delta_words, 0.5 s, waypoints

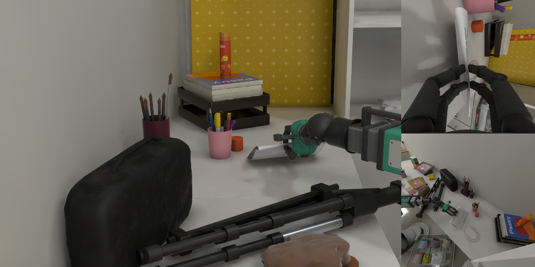R 250 519 1658, -16 44 89, -7 -90 43, 0, tips 19 -9 146, 18 6 145, -18 8 146, -18 -7 145. Camera 592, -1 28 96, 100 3 0

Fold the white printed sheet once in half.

R right 5 down 44 near 26 tipnear 12 tipright 2t500504498i500495498m500494497r500505499
